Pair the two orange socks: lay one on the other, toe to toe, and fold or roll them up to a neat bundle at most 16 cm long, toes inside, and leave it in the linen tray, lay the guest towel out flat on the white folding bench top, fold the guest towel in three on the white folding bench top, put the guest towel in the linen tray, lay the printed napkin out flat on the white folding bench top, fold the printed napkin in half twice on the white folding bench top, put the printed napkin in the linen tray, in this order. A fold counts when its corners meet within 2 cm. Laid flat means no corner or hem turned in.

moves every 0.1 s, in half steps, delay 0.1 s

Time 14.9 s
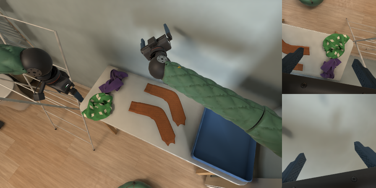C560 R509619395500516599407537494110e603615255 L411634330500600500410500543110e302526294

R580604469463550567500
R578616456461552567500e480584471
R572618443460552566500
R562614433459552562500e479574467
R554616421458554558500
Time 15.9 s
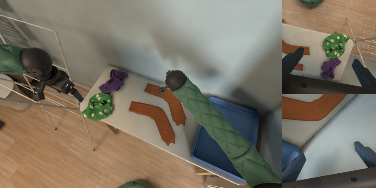C560 R537677360518589542446473580110e596654232 L411634330500600500410500543110e302526294

R512562410463536529500
R509552417466532524500
R506544422468530519500
R504534434473524515500
R502526442477520514500
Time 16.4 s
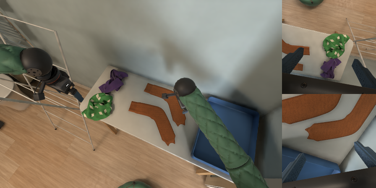C560 R539691339505599510477491597110e592664222 L411634330500600500410500543110e302526294

R502518455482516510500
R501512466487510506500
R501504479492506502500
R501500489496502501500
R501498496
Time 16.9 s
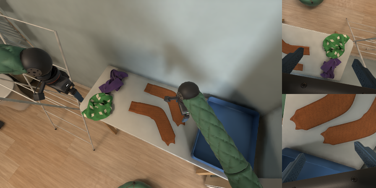C560 R539694332500600500486500599110e591667219 L411634330500600500410500543110e302526294

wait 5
R499498498
hold
hold
hold
hold
L499498496
L497498497502500499500
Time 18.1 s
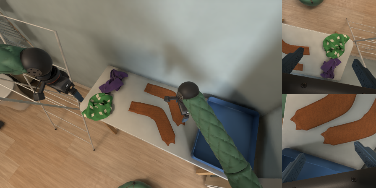C560 R539694332500600500485500599110e591667219 L411635330500600500410500543110e302526294

L496500499
L492502502
L490504503502498499500e494520502
L489506504504498499500
L485508505506498498500e485532499
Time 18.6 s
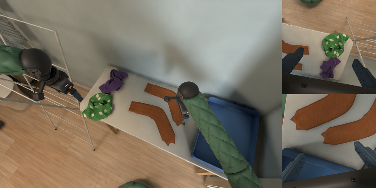C560 R539694332500600500485500599110e591668219 L409636331501600501410500543110e299531292

L483508506e482536497
L483512506506498498500
L483518506506498498500e484544495
L484516508506498498500e481550494
L483520506506498500500e481554494
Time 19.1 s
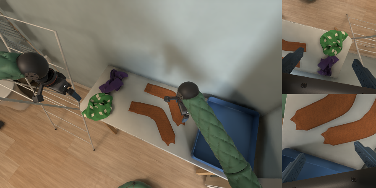C560 R539694332500600500485500599110e591667219 L405640334503600506409500541110e292543288

L483522506508498499500e482556491
L483524506508498498500e486554490
L485528505508498498500e486560490
L490530503508500498500e486572490
L495532504508500498500e486590490
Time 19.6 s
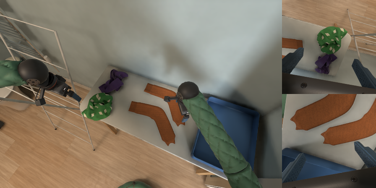C560 R539694332500600500485500599110e591667219 L402648336504599512408499540110e287558284

L497532505508498498500
L501534504508498498500e488622483
L509538501508500498500e491648478
L515536501508500498500e499654479
L522532503509500495500
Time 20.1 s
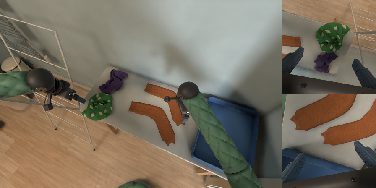C560 R539694332500600500485500599110e591666219 L403658339507598518408499539110e285583281

L530538501509500495500
L536532501510500497500e524636490
L542530501510500497500
L544528500510500497500
L548526499509500495500
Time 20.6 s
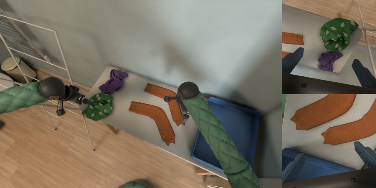C560 R539694332500600500485500599110e591667219 L412668340510596526408499539110e291612279

L552524498507502496500e547606502
L556520498508502498500
L558518498510502497500
L560512497509502495500
L559510495507502496500e557580507
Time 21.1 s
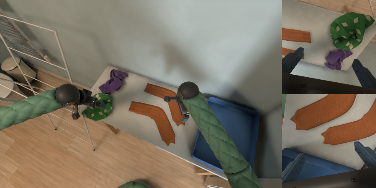C560 R539694332500600500485500599110e591667219 L426674340514594532409500541110e302635280

L559506495508500498500
L559504493508500498500
L555502495507502496500e555558507
L553500493507502496500
L551498494508502498500
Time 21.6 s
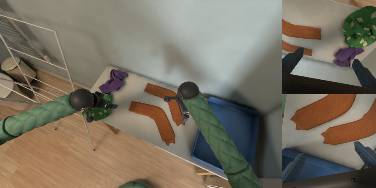C560 R539694332500600500485500599110e591667219 L442676340517591538409500542110e316652281

L549494495506502498500
L542494493505502496500e547538508
L538494494
L531494492504500499500
L525494494504500499500
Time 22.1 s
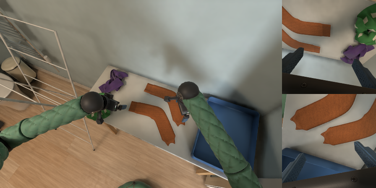C560 R539694332500600500485500599110e591667219 L453676339520589541410500543110e326660283

L520494496
L513494496502502499500
L508496498
L503498497
hold
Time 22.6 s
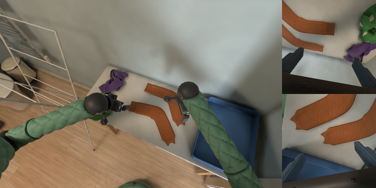C560 R539694332500600500485500599110e591667219 L457675338521588543410500543110e329662284

L501496496
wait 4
L503498495
hold
hold
R501498497500500500493 L505500503500500500493
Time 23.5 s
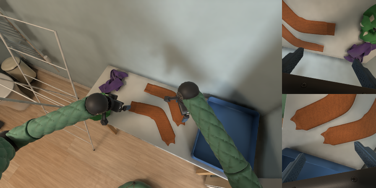C560 R539694332500600500485500599110e591667219 L457675338521588543410500544110e329662284

R503508497 L523510526494500502500
R506516498500500500486 L547520552489500506492
R508522499 L556528568487500506500
R511522501500500500493 L552530569487500506493
R508520499 L549534566487498506500
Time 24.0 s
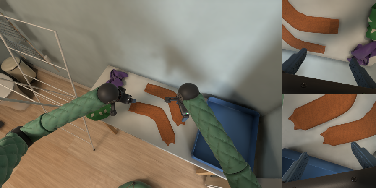C560 R541699332500600499485501599089e590668218 L467682352517592534410500543089e344667292

R505518496500498500493 L546534563487498506493
R505520496 L547536560487500506500
R506520500501498502494 L544538557487500506493
R505520503 L543536553489500506500
R505524503500500500493 L540534552487500506493
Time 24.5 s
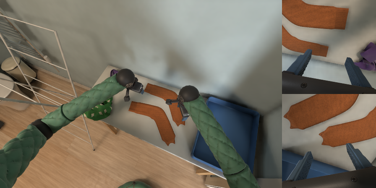C560 R542705333500600499484501599076e590669217 L479693369511597523410500543075e364669301

R505526503 L538536544487500506500
R504526501502500499493e496498506 L536538539487500506494
R504526499 L533538536487500506500
R506526498500498500493 L529536537489500506493
R504528499 L530538532489500506500
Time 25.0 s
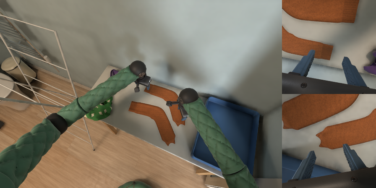C560 R543713334500600499483501599055e589670216 L489704381505599510410500543055e380668307

R503526501 L526538529489500506500
R503526501 L521538527491500505500
R504526501502500499496 L519542525495500504495
R504526499 L517542526498500501500
R501528497500500500497 L520544523498500501500
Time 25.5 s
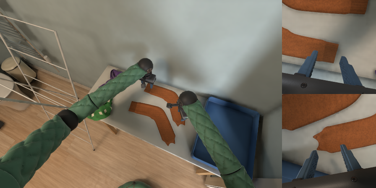C560 R544721334500600499483501599051e587672215 L495716389501600503410500543050e393667311

R501530497 L518548522
R503532497 L515546520498500501496
R504532499 L513548521498500501500
R504530499e492502509 L512544517498500501500
R501518497 L507530508
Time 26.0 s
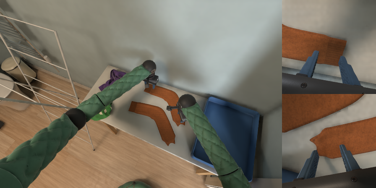C560 R545730335500600499483501599048e586674214 L499729395500600500410500543046e403667312

R499504498503500501503
hold
R499496496500500500500
R499496498500500500495
hold
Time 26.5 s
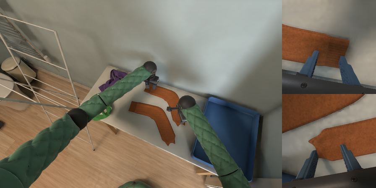C560 R545731334500600499483500599051e586674214 L499731395500600500410500543046e403667312

hold
hold
hold
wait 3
L497496499
R499498498
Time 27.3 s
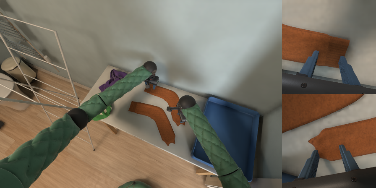C560 R545731335500600500483500599046e586674214 L499731395500600500410500543046e403667312

hold
hold
R499504496 L499504498
R499512496 L499512496
R499516496 L497516497
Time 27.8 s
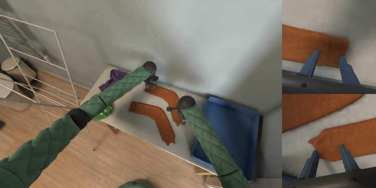C560 R545733334500600499483501599046e585674213 L499732395500600500410500543046e403668311

R499514498 L497514499
R500514500 L497514499
R500514500 L499512498
R500508500 L499506498
hold
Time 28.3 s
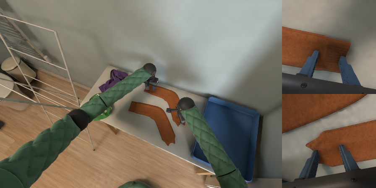C560 R545736335499600500483500599046e584675213 L498735396500600500410500543046e404668311

hold
R500502500500500500492 L499504498500500500492
hold
L499504498500500500492
R501502497
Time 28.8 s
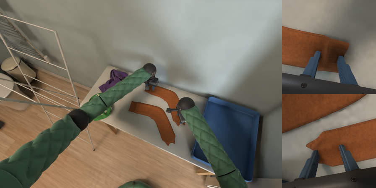C560 R545736335499600500483500599038e584675214 L498736396500600501410500543039e404668311

R501502497499500498495 L499504496500500500494
hold
L499504496500500500490
hold
L499504496500500500509
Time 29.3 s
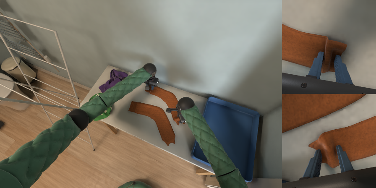C560 R545736335500600499483501599033e584675214 L498736396500600501410500543025e404668311

hold
R499502496500500500504
hold
hold
R499502498500500500490 L499504496500500500492
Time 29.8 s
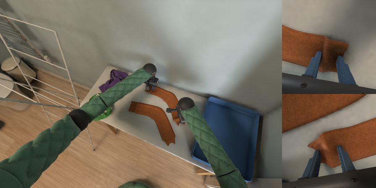C560 R545736335500600500483500599037e584675214 L498736396500600501410500543034e404668311

R499502498500500500490
R501502497500500500490
hold
R501502497500500500494 L497504497498500501495
hold
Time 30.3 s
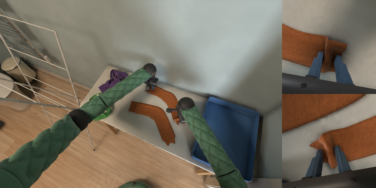C560 R545736335500600500483500599027e584675214 L498736396500600500410500543022e404668311

hold
hold
R499502496500500500494 L499504496500500500493
hold
R499502496498500501494 L499504498500500500494
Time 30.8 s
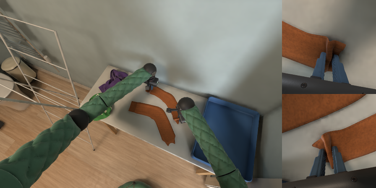C560 R545736335500600500483500599016e584675214 L498736396500600500410500543016e404668311

hold
R501502497
R501502497499500498496 L497504497500500500497
L497504497500500500497
R499502496500500500503
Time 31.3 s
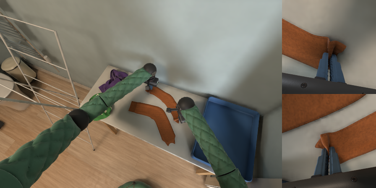C560 R545736335500600499483501599005e584675214 L498736396500600500410500543006e404668311

R501502496500500500495
hold
hold
hold
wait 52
R498482492 L496482495
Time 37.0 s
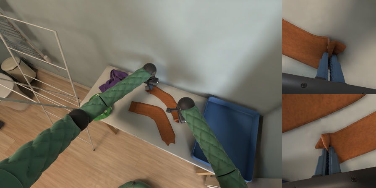C560 R545736335500600500483500599003e584675214 L498736396500600500410500543006e404668311

R496462489 L493460492
R496448489e511486509 L491444492500498500495
R496444489 L491444490
R496444487 L491444492
R494446487 L495446491e497484516
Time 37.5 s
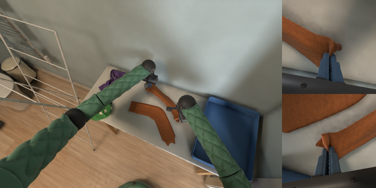C560 R544724332500600500483500599003e587673213 L497724394500600500409500543003e399667312

R495446491 L495446491
R496446493 L491446492
R492448490 L492446490
R492452488e507486515 L496450489
R495468491 L499468492
